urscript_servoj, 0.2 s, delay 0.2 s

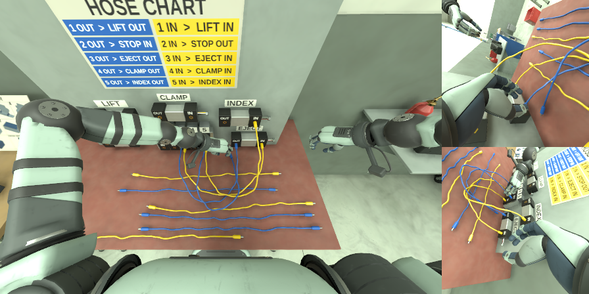R joints 135 86 67 122 67 -15 -111, 426 -327 1123, 23 -14 -96, 51 86 0, 22, tips 12 22 104, 20 56 105, 5 57 106, -8 34 55. L joints 109 25 45 104 3 -3 -105, 494 -11 986, 30 -14 -94, 0 99 -14, 22, tips 12 -22 104, 20 -56 106, 5 -57 105, -8 -34 55. Torso joints 823. Base. Head 0 54. Camera 129 -8 1546, 58 1 -81, 0 -100 -1
servoj([2.3596, 1.5003, 1.1726, 2.1280, 1.1661, -0.2552, -1.9328]) # right
rq_move(186) # right
set_thumb([0.012, 0.022, 0.104]) # right
set_index([0.020, 0.056, 0.105]) # right
set_middle([0.005, 0.057, 0.106]) # right
set_ring([-0.008, 0.034, 0.055]) # right
servoj([1.9008, 0.4395, 0.7895, 1.8194, 0.0452, -0.0456, -1.8334]) # left
rq_move(187) # left
set_thumb([0.012, -0.022, 0.104]) # left
set_index([0.020, -0.056, 0.106]) # left
set_middle([0.005, -0.057, 0.105]) # left
set_ring([-0.008, -0.034, 0.055]) # left
set_torso([0.823])
set_base([0.000, 0.000, 0.0000])
set_head([0.0013, 0.9473])

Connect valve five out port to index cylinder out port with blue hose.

servoj([2.3648, 1.4935, 1.1779, 2.1478, 1.1680, -0.2489, -1.9086]) # right
set_index([0.020, 0.057, 0.105]) # right
servoj([1.9050, 0.4570, 0.7833, 1.8324, 0.0393, -0.0461, -1.8434]) # left
set_thumb([0.013, -0.022, 0.104]) # left
set_middle([0.005, -0.056, 0.105]) # left
set_ring([-0.008, -0.034, 0.056]) # left
set_base([0.009, -0.032, 0.0014])
